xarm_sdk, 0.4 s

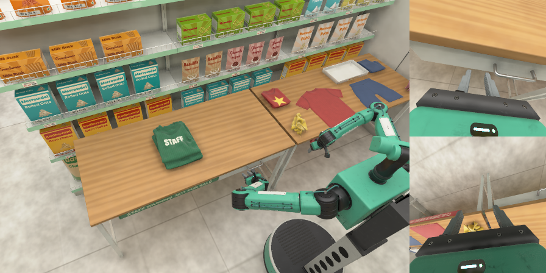R 458 -145 964, 24 -18 -95, 18 97 -14, 72. L 588 280 743, 83 0 -55, 0 -100 0, 32. Base. Camera -139 1034 2359, 56 -30 -77, -43 -90 4
right.set_servo_cartesian([457.9, -145.2, 964.4, -171.7, 15.2, 171.7])
right.set_gripper_position(558)
left.set_servo_cartesian([588.1, 279.7, 743.1, 179.9, -56.4, -0.1])
left.set_gripper_position(247)
base.move(0.0, 0.0, 0.0)

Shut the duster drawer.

right.set_servo_cartesian([458.1, -145.3, 964.4, -171.7, 15.2, 171.6])
right.set_gripper_position(620)
left.set_servo_cartesian([528.2, 283.5, 777.6, 180.0, -47.6, -0.2])
left.set_gripper_position(448)
base.move(-0.1, 0.0, 0.0)
